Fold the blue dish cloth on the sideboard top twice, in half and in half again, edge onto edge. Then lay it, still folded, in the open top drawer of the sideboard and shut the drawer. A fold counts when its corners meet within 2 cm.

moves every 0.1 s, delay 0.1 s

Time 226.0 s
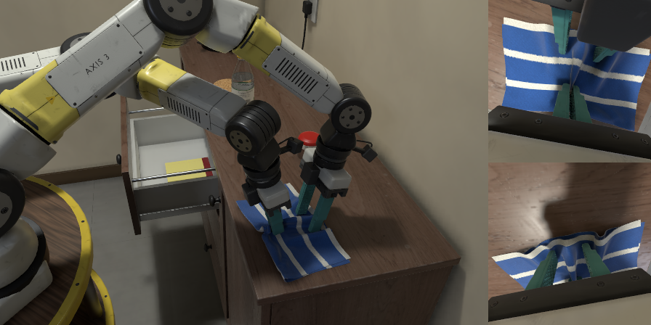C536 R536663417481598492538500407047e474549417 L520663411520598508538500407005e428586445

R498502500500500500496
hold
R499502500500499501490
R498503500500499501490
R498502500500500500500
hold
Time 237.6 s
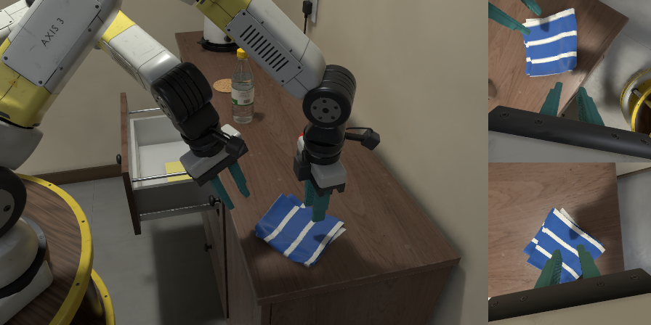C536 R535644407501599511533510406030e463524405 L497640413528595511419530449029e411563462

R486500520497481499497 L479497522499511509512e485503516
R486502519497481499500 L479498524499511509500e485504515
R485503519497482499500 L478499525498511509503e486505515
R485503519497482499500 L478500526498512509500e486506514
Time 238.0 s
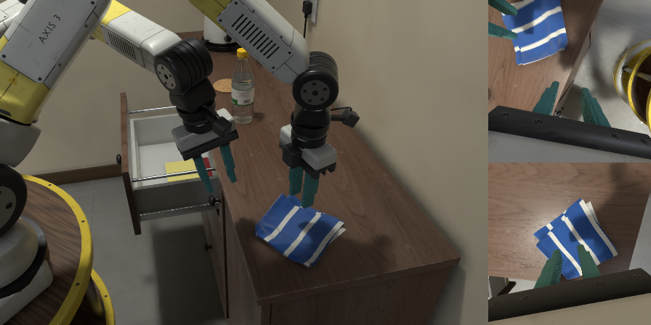C536 R530644416500600506558505419030e458524409 L488639423516599505408517464044e404564469

R485503519496482500500 L478500525499512509500e488506512
R486503517497483500500 L480499523499510508500
R489502515498486499500e491506514 L483499520499508507500
R492501510498490499500e491507515 L488499515499506505500
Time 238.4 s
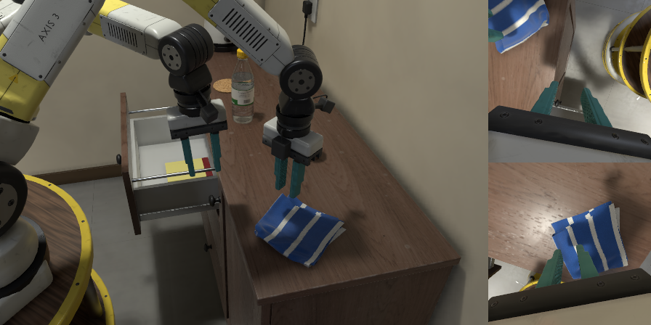C536 R524646424499600501578501437027e454524414 L480639434504600501402504479044e399566474

R494500507499493500500e494507512 L492500509500504503500
Re498504506 L495500504500502502500
R498499500
hold
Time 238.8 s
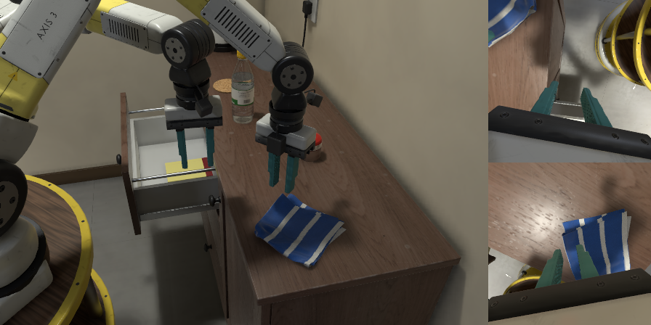C536 R522647427499600500583500444027e452526416 L477639437499600499401499485044e398567474

hold
R498499501499500499500 L493498503
R498500501499500498497 L485498507
R497500501498500496500 L474497513e476498515
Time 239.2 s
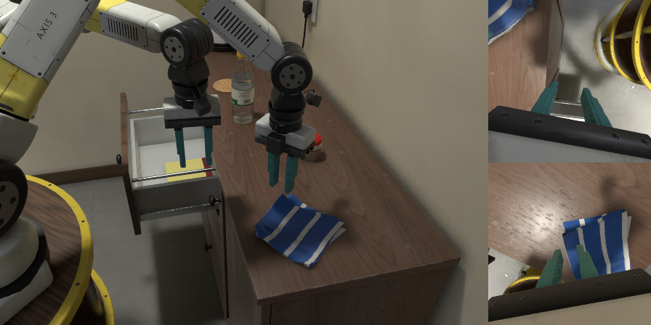C536 R522647427501600499583499444027e451526417 L474639439499600500401499484044e395566476

R497500501497500495500 L465497517e466498519
R495501502496499495500 L457497522e458496521
R496502502496499494500e484507516 L453496524e453496520
R496502502496500494500e481509519 L451496525500500500500e450496518
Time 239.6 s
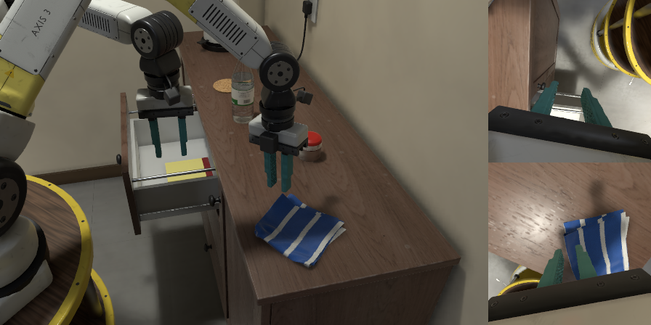C536 R521648428508599494583489445024e445526422 L457638448500600500401500484044e377564485

R496501502496500493500e480509519 L451496525e449496515
R496502502495499492500e478509518 L452497524e449498512
R496503501494499491500e475513521 L452498524e449499508
R496505502493499489497e468521527 L452498525e448499505
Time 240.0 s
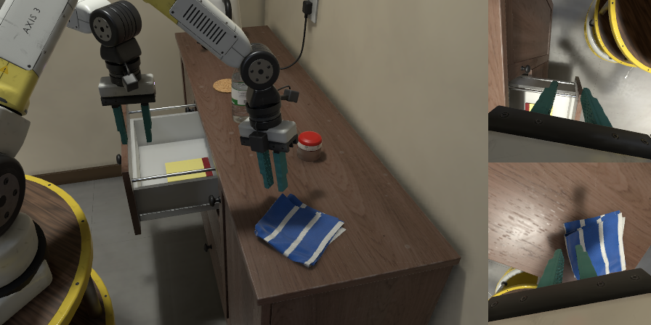C536 R520649429520597486581476447024e435530430 L435637460500600500401500484044e353562490

R497506502492499487500e462529532 L452498525e447500502
R497507502491498486500e459533531 L452499525e447501499
R497507502491498485500 L452500524e448502496
R498506501491499486500 L454499523e450503493
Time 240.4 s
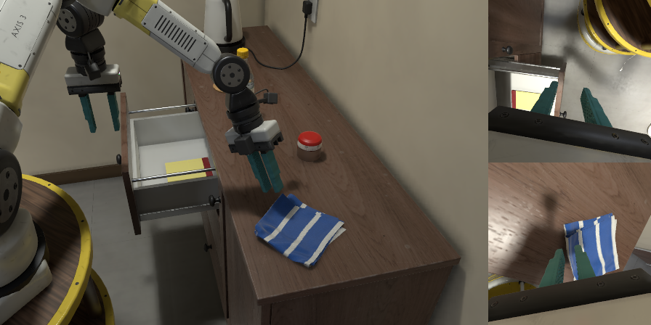C536 R518652431540588475575453454021e418543442 L414637471500600500401500484044e328562490

R498506501492499487500 L457499522e455503491
R500507500494499489500 L466500517e465503491
R502508498495499492500 L476499512e476502493
R505509496 L487499506
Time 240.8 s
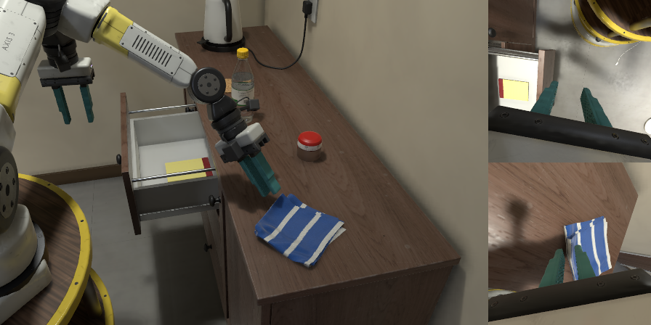C536 R518656431554578467566437460021e406558449 L399637479500600500401500485044e311563486

R507510495499500499500 L495499502
R507509495
R505508495 L500500499
R504506496
